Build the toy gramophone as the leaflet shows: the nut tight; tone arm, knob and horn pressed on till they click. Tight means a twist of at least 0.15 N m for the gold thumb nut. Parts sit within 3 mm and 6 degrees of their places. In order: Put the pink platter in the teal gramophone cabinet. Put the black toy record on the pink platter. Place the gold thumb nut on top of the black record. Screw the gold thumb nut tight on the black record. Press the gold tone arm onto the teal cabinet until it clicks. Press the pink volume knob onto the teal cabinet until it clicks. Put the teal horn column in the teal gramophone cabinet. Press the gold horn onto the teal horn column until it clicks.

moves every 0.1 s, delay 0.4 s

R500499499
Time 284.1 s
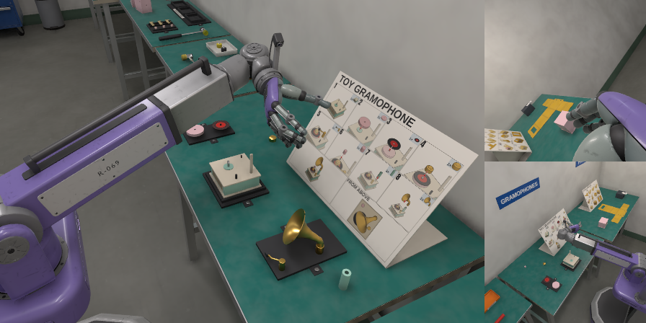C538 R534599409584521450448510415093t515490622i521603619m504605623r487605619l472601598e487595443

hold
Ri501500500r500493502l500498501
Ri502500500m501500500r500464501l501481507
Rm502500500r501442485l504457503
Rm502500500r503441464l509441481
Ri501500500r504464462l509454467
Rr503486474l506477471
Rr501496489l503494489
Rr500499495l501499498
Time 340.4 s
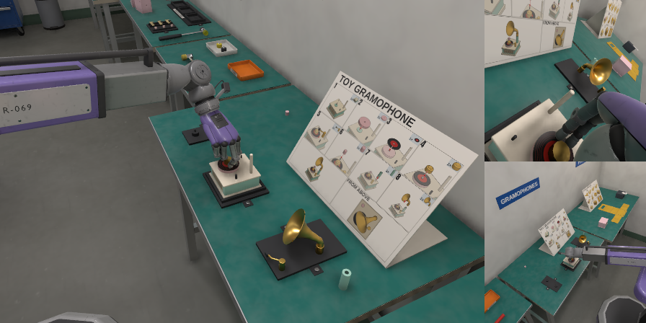C538 R489653446499600500578501438029t515526622i523569623m506569623r491531578l482532569e445597442

R500499498502449499500
R501498498502451499500
R501498498502450499500
R501498498502448500500
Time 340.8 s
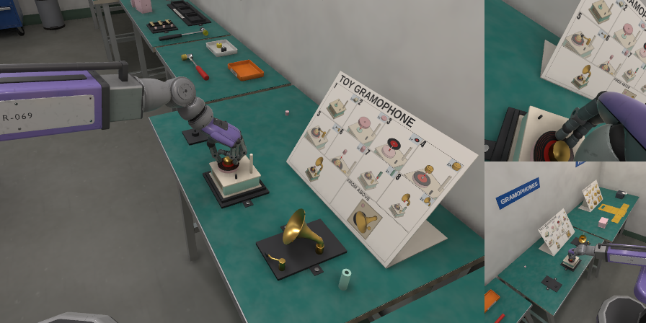C538 R488653446499600499598501519029t515526622i523569623m506569623r491531578l482533570e443596422

R501499499501442500500
R501499500501438500500
R500499500501436501500
R500499500501435501500
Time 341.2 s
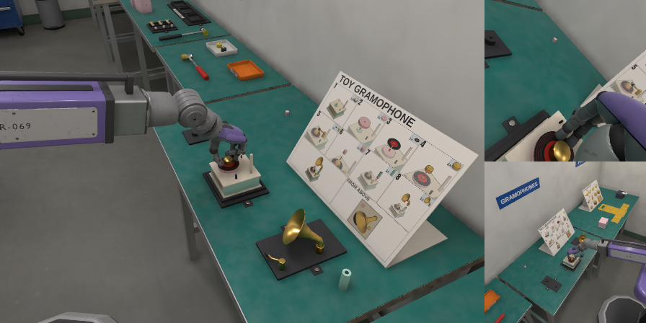C538 R489653446500600499564501577029t515526622i523569623m506569623r491531578l482533570e454597411

R500499499501435501500
R500499500500434501500
R500499500500435501500
R500499500499435501500
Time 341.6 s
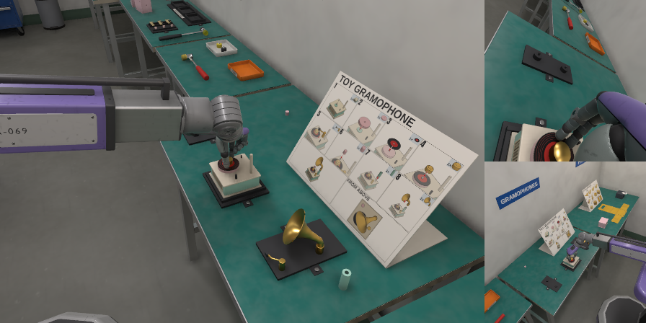C538 R488653446501600499486501599029t515526622i523569623m506569623r491531578l482533570e475597411

R500498500499435501500
R500498500499446501500
R500498500499470502500
R499498499499489501500
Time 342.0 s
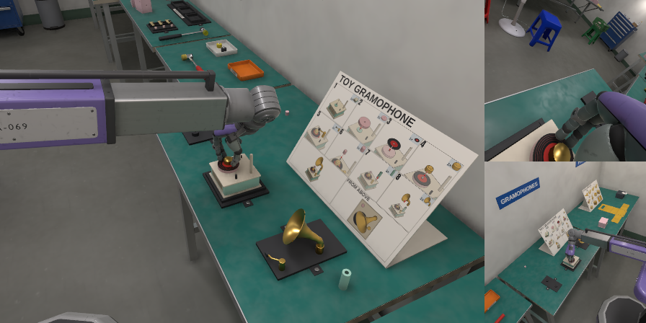C538 R489653446502600501415501552029t515526622i523569623m506569623r491531578l482533570e492598427

hold
hold
R500500500t500501500m500498499
Rt500504500i500497500m500495499
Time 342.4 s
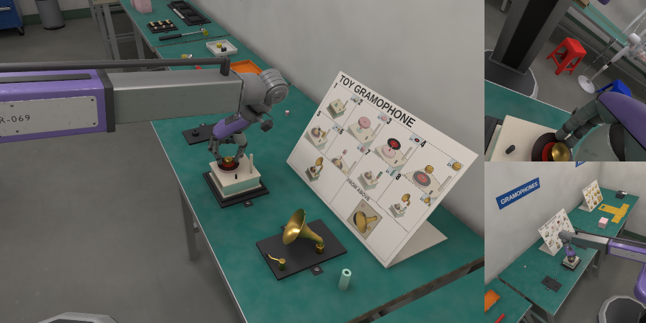C538 R489653446500600501400500495029t515526622i523569623m506569623r491531578l482533570e494598439

Rm500495500
R500499499500504500500t500504500i500497500
R500499499500524500500t500499500i500497500m500498500
R499499499500547500500i500497500m500498500
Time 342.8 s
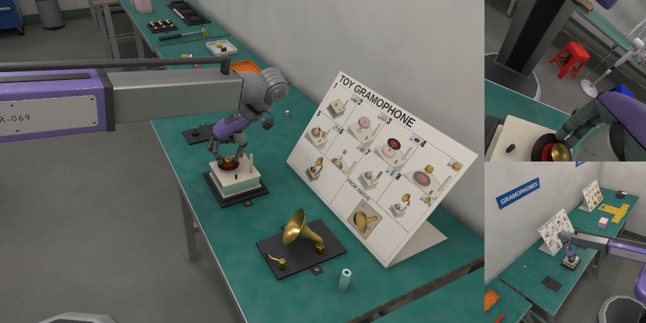C538 R489653446500600500400500495027t515526622i523569623m506568623r491531578l482533570e494598439

R499499498500561500500t500503499i501500500
R499499498501564500500t501513497i500497499m500495498r500499497l501499498
R500499498501565500500t502521493i499492498m500491496r500499496l501499496
R499498498501564500500t503522492i498491498m500490496r500499496l502499496
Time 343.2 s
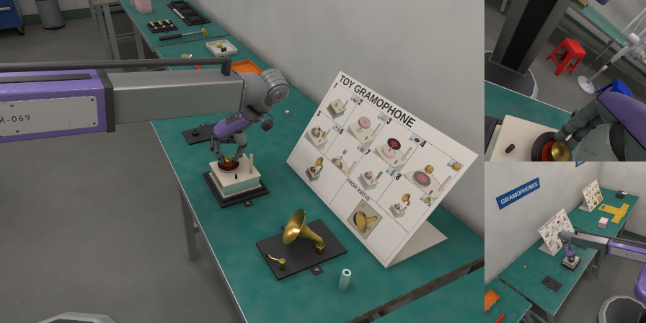C538 R489653446500600500401500515022t515528622i523565623m506564623r491531578l482533570e494598432

R499498498501565499500i498490497m499489495r500499496l502500496
R499498498501565499500r500499496l502500496
R499498498501565499500t504520492r500499496l501499496
R498498498501563499500i499490498m500490496r500499496l501499496
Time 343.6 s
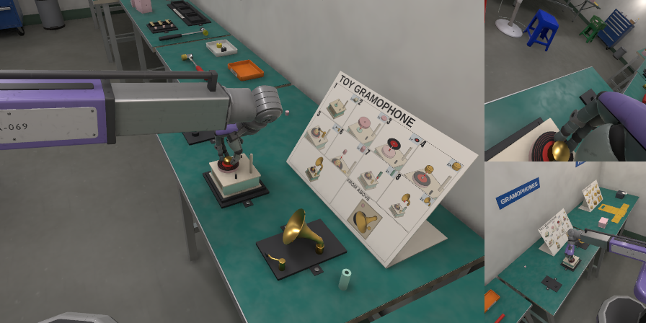C538 R489653446500600499447501585016t514532621i524564622m506562622r491530576l482532567e482598414

R498498498500559498500r500499496l500499496
R498498499500553498500r500499496
R499498500500550498500r500499496l500500498
R499498500500550499500r500500496
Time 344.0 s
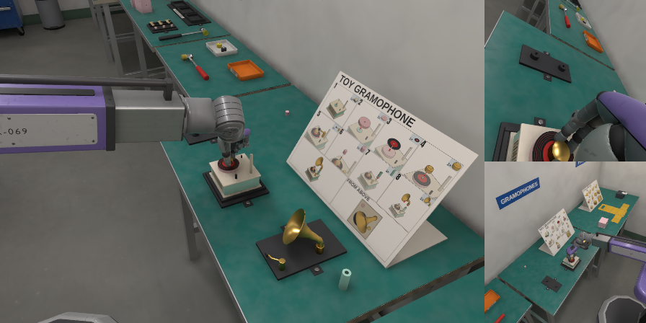C538 R489653446499600499532501595016t514532621i523564622m505561622r492529571l484531562e459597410

R499498500500550499500t503518493l500501499
R500498500500554499500
R500498500499560499500t502518493i499490497m500491496r500500497
R500498500499563499500
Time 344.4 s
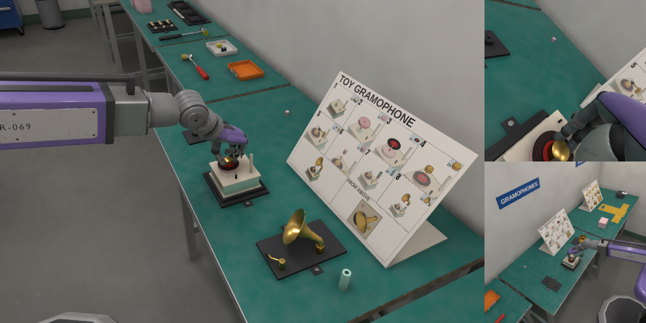C538 R489653446499600500587501549015t515532621i524564623m506562622r492528567l483530558e445597418

R500499500499564500500t502517494i498491498m500491497r500501497
R500499500499565500500t503519493i498491498m499490496
R501499499498565501500i498490497
R501499499498565501500
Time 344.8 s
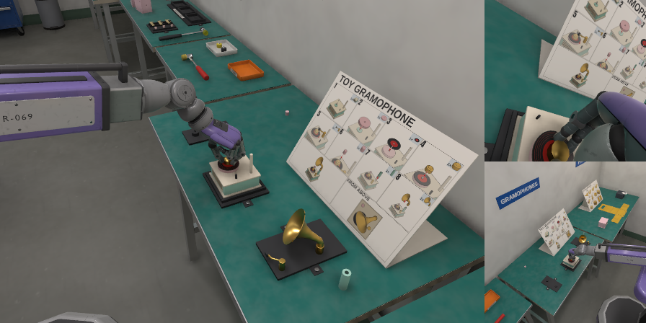C538 R489653446499600501597501476015t514532621i524563623m506561622r492528565l483531557e443597436

R501499499499564501500t503518494i499492498m500492497
R500499499500565501500t504519493
R500499499500563501500t504520492i498491497m500491496
R501499498499544502500
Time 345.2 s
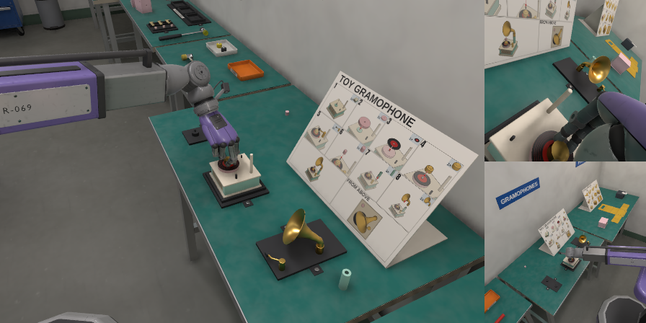C538 R489653446500600501543501410015t514532621i524563622m505561622r492529564l483531556e457598454

R501498498499522502500t503518493i498492498m500492497
Rt504520492i499491498
Ri499490498m500491496
R500499498
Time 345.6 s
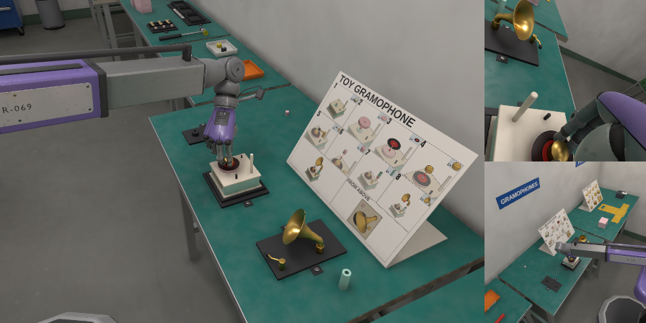C538 R489653446501600501461501408015t515532621i523563622m506561622r492529564l483531556e477598458

Rt502512496i499494499m500494498r500500499
Rt500502500i500499500m500499500r500500499l501500500
Rt500499500i500501500m500501500r499500500l499500500
Rr499500500l499500500
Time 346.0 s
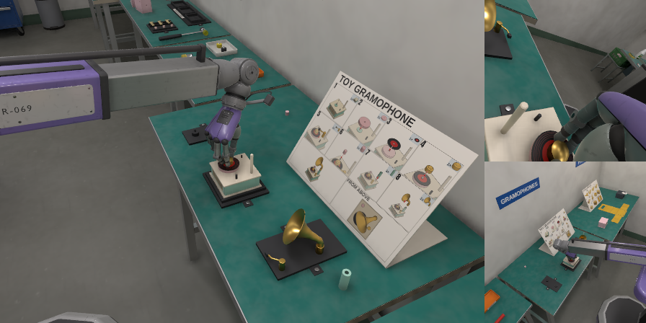C538 R489653446500600500452500413015t515532621i524564623m506561622r492529564l483531556e479598457

Ri500501500m500501500r500500499l500500501
Rt500500499i500502500m500501500r501500500l501500500
Rt501497500i500505500m500505500
Rt501497500i500503500
Ri500501500m500503500
Rm500503500r499500503l500501504
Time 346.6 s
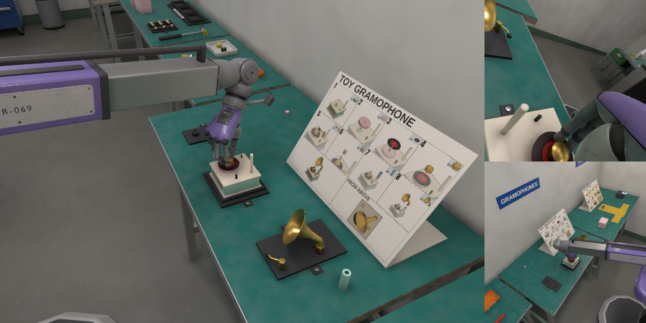C538 R489653446500600500452500413020t514529622i524565623m506563623r492529564l482531556e479598457

R499499499500491499500r499499506l500500506
R499499499501468499500i500501500r499501509l500500507
R499499499501448500500l500501509
R499499499500437500500l500501507
